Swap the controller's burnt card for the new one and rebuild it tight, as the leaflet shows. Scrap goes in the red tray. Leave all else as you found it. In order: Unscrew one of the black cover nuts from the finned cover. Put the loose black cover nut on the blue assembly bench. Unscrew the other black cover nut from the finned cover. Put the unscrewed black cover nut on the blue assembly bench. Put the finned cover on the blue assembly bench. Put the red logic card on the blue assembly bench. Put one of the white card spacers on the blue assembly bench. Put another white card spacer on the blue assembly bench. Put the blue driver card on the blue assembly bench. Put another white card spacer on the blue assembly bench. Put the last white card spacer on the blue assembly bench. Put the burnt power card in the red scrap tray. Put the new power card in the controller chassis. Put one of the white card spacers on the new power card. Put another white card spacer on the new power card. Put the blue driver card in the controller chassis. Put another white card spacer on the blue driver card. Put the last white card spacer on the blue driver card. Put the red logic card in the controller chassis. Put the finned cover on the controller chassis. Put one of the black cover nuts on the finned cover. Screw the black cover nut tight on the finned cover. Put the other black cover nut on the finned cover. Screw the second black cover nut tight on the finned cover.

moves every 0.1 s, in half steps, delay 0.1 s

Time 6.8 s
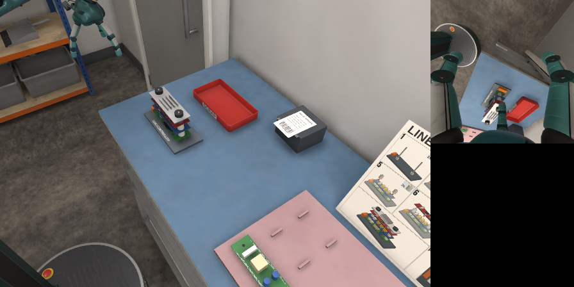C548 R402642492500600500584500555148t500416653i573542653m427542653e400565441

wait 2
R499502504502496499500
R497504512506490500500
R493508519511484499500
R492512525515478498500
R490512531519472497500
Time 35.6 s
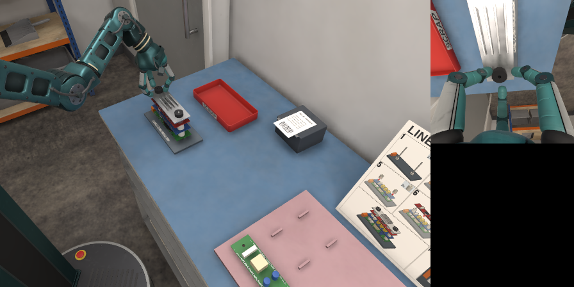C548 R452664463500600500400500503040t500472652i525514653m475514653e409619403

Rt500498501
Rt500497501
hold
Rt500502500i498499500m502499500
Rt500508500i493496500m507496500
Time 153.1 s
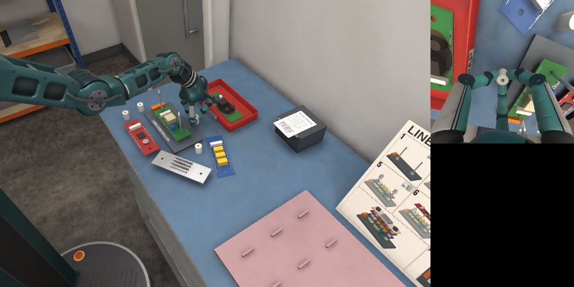C548 R484686453500600500408500461016t500484652i515509652m487508652e426616397

R484406471501512502500
R479394461500518500500
R474396452500522500500
R470416447498526501500
R469440443499528503500
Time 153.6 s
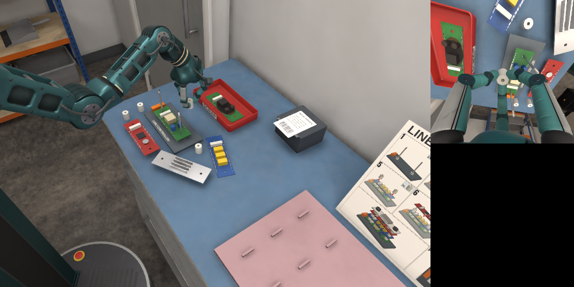C548 R480662446501600501404501472016t500484652i515509652m487508652e422622392

R474468452499526503500
R481488460499522503500
R487496473498514501500
R492498484498510501500
R496498493
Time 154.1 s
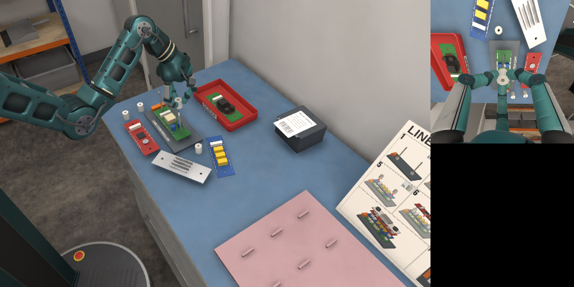C548 R473653434500600501400500493016t500484652i515509652m487508652e418627387

hold
R500500500498500501500
hold
Ri485492493m514494493
Ri485492493m514494493
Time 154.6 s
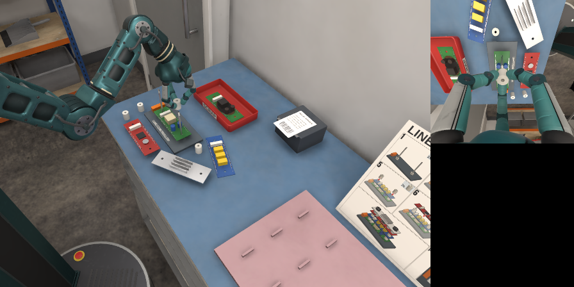C548 R473653433500600500400500495016t500484652i515509652m487508652e418627387

Ri485492493m514494493
Ri485492492m514494493
Ri485492492m514494493
R501504502t500509496i485492492m514494493
R501508502i485493492m514494493
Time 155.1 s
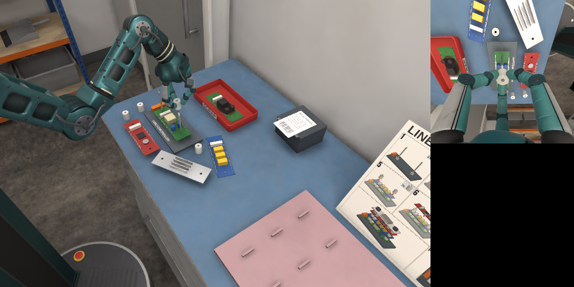C548 R473653433500600500400500495016t500484652i515509652m487508652e418626388

R501510502i485492492m514494493
R500510500i485492492m514494493
R500510500i485492492m514494493
R500510500i485493492m514494493
R500510500i485493492m514494493
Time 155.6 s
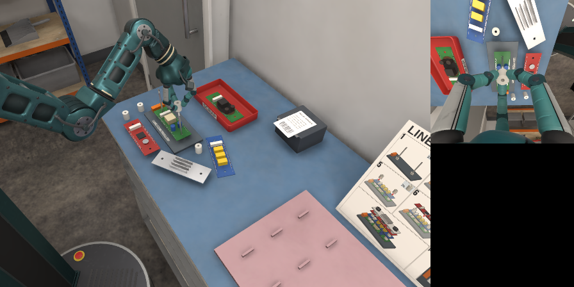C548 R473656434500600500400500495016t500484652i515508652m487508652e418627387

R500510500i485493492m514494493
R500510500i485493492m514494493
R500508500i485493492m514494493
R499510498i485493492m514495493
R499514498i485493492m514495493
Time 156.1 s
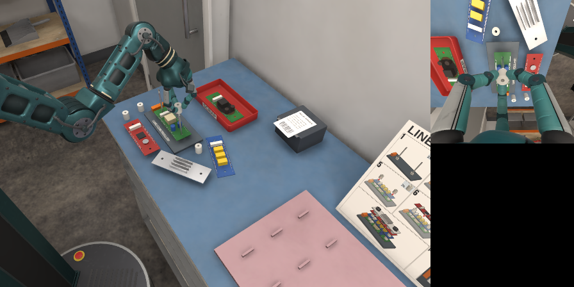C548 R473657434500600500400500495015t500484652i515508652m487508652e417627387

R500500500i486493492m514495493
Ri485493492m514495493
Ri485493492m514495493
Ri485493492m514495493
Ri485493492m514495493
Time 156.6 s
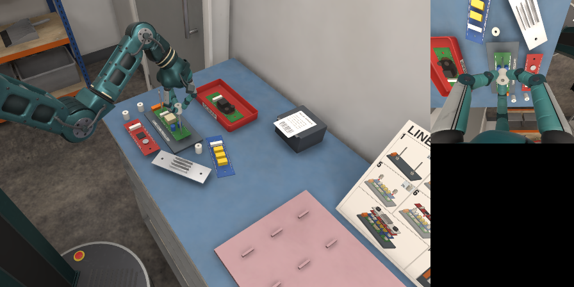C548 R473658434500600500400500495016t500484652i515508652m487508652e417627387

Ri485493492m514495493
R500498500i485493492m514495493
R500492500i485493492m514495493
R498488501i485493492m514495493
R497492499500498500500i485493492m514495493
Ri485493492m514495493
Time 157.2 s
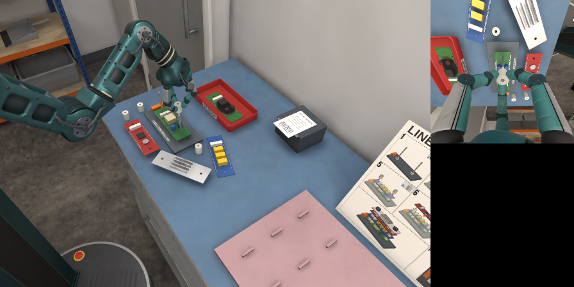C548 R473656434500600500400500495016t500484652i515508652m487508652e417627387

Ri485493492m514495493
R502500499i485493492m515495493
Ri485493492m515495493
Ri485493492m515495493
Ri485493492m515495493
Ri485493492m515495493
Ri485493492m515495493
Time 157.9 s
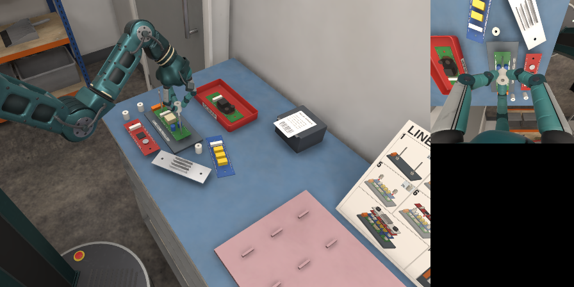C548 R473656434500600500400500494016t500484652i515508652m487508652e417627387

R500504500i485493492m515495493
R498508501500502500500i485493492m515495493
R499510498i485493492m515495492
R501508497i485493492m515495492
R502504499i485493492m515496492
Ri485493492m515496493
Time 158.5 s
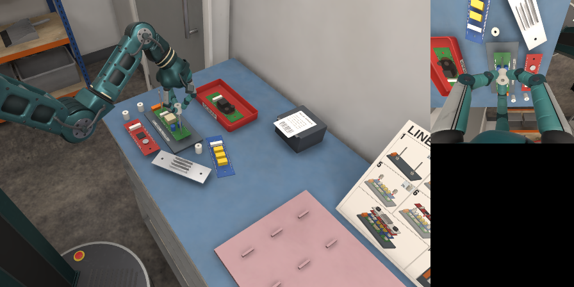C548 R473658433500600500400500495016t500484652i515508652m487508652e417628386

R501500504i485493492m515496493
Ri485493492m515496493
R499500503i485493492m515496493
R497500503i485493492m515496493
R496500501i485493492m515496492
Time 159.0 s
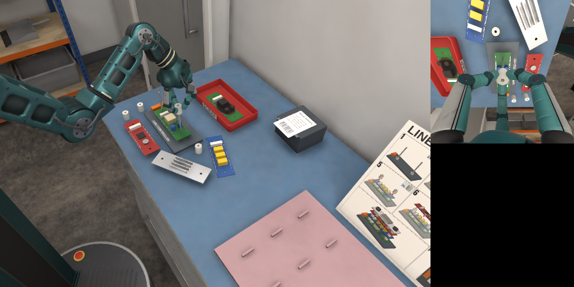C548 R473658434500600500400500495016t500484652i515508652m487508652e417627387

Ri485493492m515496492
R496500499i485493492m515496492
R497500499i485493492m515496493
R499500498i485493492m515496493
Ri485493492m515496493
